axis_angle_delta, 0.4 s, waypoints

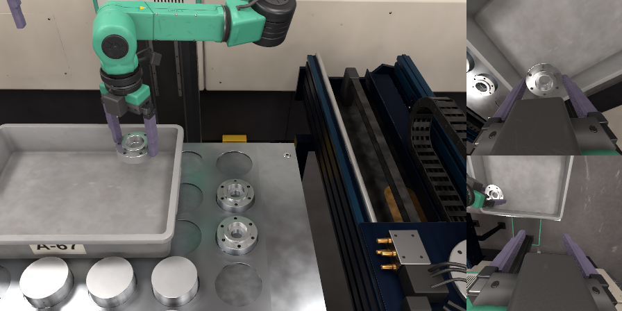R 387 -219 320, 0 0 -100, 0 -100 0, 80. L 451 0 96, 0 0 -100, -46 -89 0, 75. Camera 1053 169 643, -72 3 -69, 2 100 2

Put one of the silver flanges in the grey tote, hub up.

right position: -0.1 0.0 0.0; rotation: -0.62 -0.78 -0.06 0.1
left position: 0.0 0.1 -0.8; gripper: 6.5
